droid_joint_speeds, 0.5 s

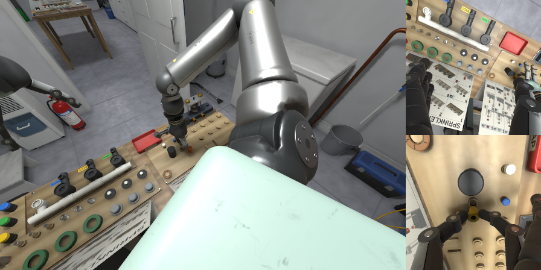R joints -49 123 26 127 -55 1 169, 396 -341 59, 0 0 -100, 94 -35 0, 15, tips 0 -17 145, 23 90 138, 0 15 146, -23 92 138. L joints 133 -14 -121 57 -83 57 -118, 557 -67 363, 0 0 -100, 0 -100 0, 126, tips 0 76 145, 23 -74 147, 0 -74 147, -23 -74 147. Torso joints 731. Camera 96 -66 623, 33 -52 -79, -84 -54 0

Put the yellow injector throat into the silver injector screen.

[0.19, -0.06, 0.00, -0.11, -0.17, 0.19, -0.18, 1.00, 0.000, 0.000, 0.000, 0.000, 0.000, 0.000, 0.000, -0.001, 0.002, 0.000, 0.002, -0.004, 0.00, 0.00, -0.01, -0.01, 0.00, 0.00, 0.00, 0.00, 0.000, 0.000, 0.000, 0.000, 0.000, 0.000, 0.000, 0.000, 0.000, 0.000, 0.000, 0.000, 0.000]
